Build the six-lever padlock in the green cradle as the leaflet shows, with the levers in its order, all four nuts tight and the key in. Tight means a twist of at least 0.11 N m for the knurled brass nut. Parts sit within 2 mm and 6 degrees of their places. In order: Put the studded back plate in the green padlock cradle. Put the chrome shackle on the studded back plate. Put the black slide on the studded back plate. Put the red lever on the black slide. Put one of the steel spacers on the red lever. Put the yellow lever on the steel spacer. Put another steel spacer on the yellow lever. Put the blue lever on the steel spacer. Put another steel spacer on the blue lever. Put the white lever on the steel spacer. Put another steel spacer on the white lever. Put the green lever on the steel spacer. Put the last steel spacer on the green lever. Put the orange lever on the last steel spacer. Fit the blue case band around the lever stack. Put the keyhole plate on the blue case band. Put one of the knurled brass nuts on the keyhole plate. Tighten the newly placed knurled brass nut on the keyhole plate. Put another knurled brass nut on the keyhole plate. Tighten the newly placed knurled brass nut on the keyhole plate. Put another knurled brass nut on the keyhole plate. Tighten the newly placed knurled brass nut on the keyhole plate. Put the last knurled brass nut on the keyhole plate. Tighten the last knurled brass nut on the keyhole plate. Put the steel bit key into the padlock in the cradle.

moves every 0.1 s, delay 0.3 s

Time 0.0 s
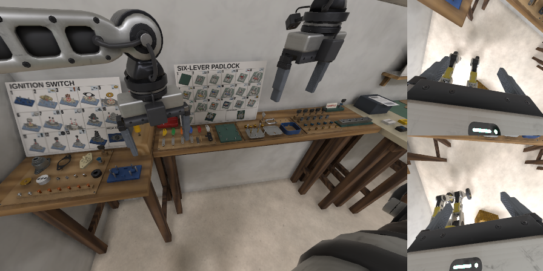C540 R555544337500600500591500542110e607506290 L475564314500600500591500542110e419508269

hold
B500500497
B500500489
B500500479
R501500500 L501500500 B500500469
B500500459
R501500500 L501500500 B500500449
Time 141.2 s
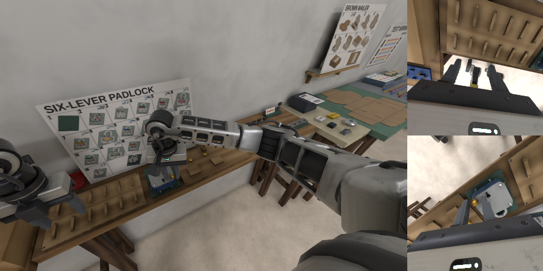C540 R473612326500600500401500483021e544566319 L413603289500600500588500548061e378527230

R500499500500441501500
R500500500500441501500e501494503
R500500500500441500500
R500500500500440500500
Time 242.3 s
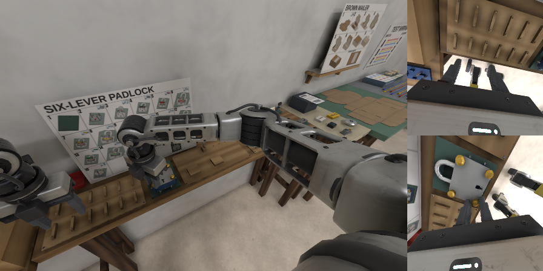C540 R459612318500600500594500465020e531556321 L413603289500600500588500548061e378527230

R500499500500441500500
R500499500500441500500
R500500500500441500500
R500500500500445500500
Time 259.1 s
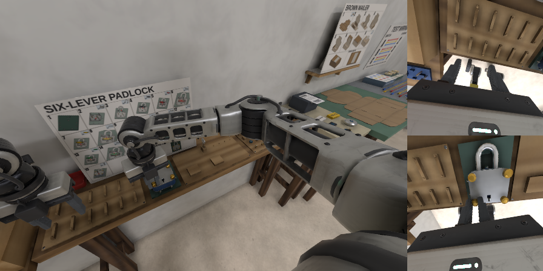C540 R459612318500600500588500547014e531550323 L413603289500600500588500548061e378527230

R500499500500560500500
R500500500500559500500
R500500500500559500500
R500500500500560500500
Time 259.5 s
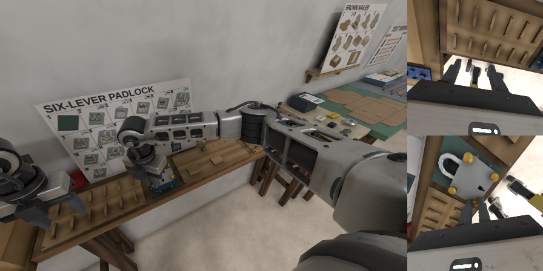C540 R459612318500600500592500460014e531554322 L413603289500600500588500548061e378526230

R499500500500560500500e500513495
R499500500500560500500
R500500501500560500500
R501500501500560500500
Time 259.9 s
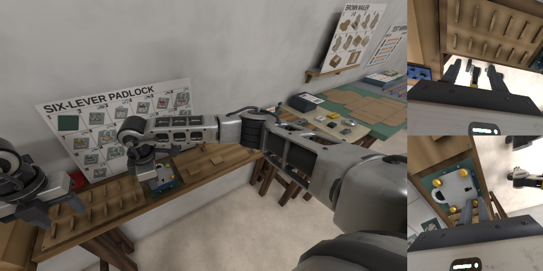C540 R459612318500600500527500404014e531557321 L413603289500600500588500548061e378526230

R500500501501560500500
R500500500501560500500
R500500500500560500500
R500500500500555500500
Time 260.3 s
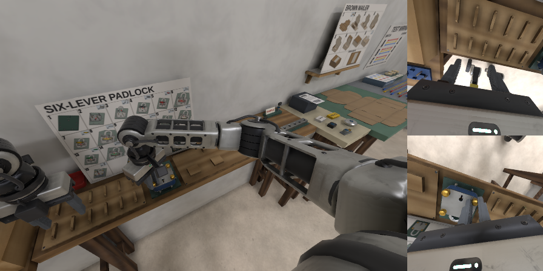C540 R459612318500600500442500419014e531562319 L413603289500600500588500548061e378527230

R500500500500535500500
hold
hold
hold
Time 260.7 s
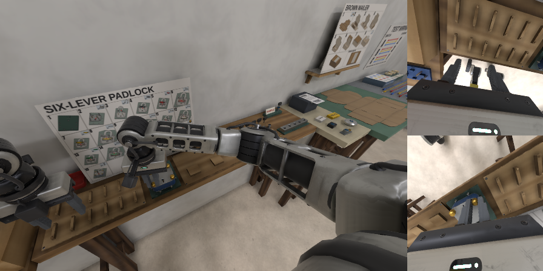C540 R459612318500600501401500487014e531567317 L413603289500600500588500548061e378527230

R500500500500501500514
R500500500500501500506
hold
hold
hold
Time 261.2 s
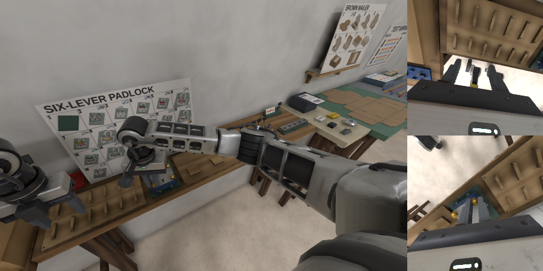C540 R459612318500600500400500493023e531567317 L413603289500600500588500548061e378527230

hold
R500493500
R502485501499497500500
R506486507500486500500
R511491514500473500500
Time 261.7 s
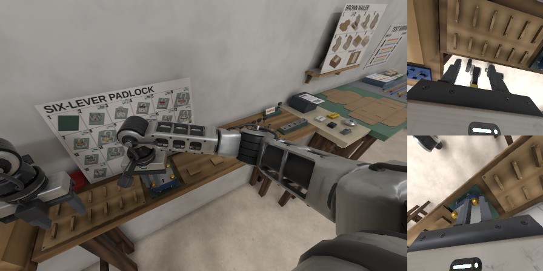C540 R459612318500600500400500493020e531567317 L413603289500600500588500548061e378527230

R515495518500461500500
R518497522500455500500
R519497523500452500500
R520497524500452500500
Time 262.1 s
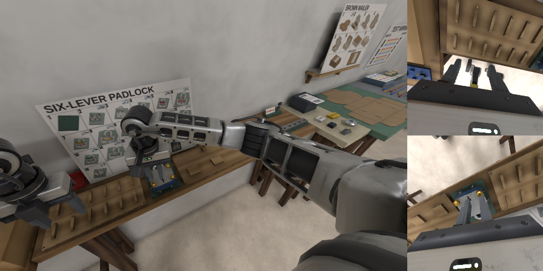C540 R462607323500600500406500465020e533564319 L413603289500600500588500548061e378527230

R520498523500452500500
R520498523500451500500
R519497523500451500500
R519497523500452500500
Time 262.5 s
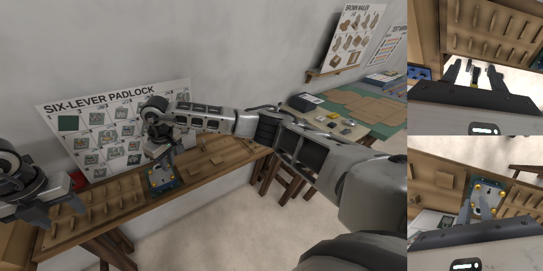C540 R471606333500600500453500412020e541558323 L413603289500600500588500548061e378527230

R519497523500452500500
R519498523500451500500
R520498524501451500500
R519497523500452500500
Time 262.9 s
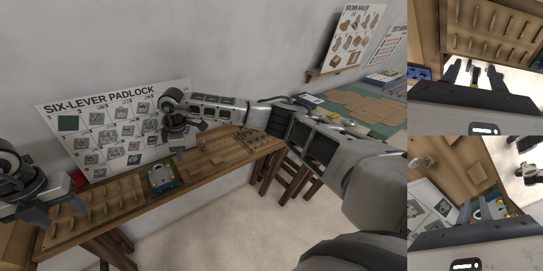C540 R479605343500600500524500403020e548553324 L413603289500600500588500548061e378527230

R519497523500452500500
R519497523500451500500
R520498523500451500500
R519498523500452500500
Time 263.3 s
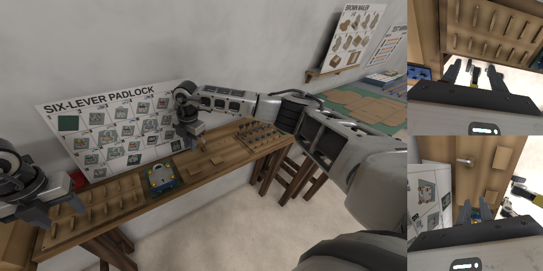C540 R488603353500600500583500444020e554550325 L413603289500600500588500548061e378527230

R517498520501453500500
R515499517501456500500
R512502513500471500500
R507505509500487500500
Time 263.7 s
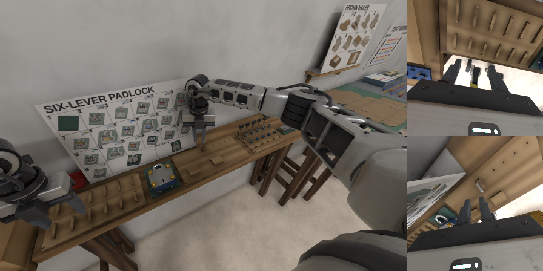C540 R496603363500600500599500513020e558547325 L413603289500600500588500548061e378527230

R503505504
hold
hold
hold
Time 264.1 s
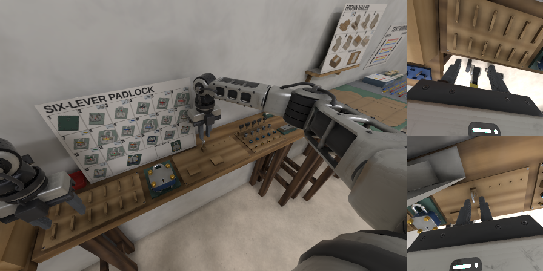C540 R501604368500600500588500547020e559546325 L413603289500600500588500548061e378527230

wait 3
R496503501500497500500
R493506501500494499500
R495509501
R499510501500499500500
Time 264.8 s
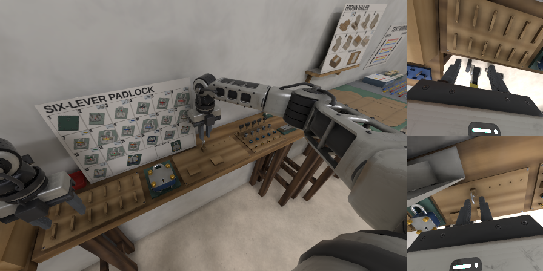C540 R500604368500600500588500548020e559546325 L413603289500600500588500548061e378527230

R500511500
R500510500
R500506500
hold
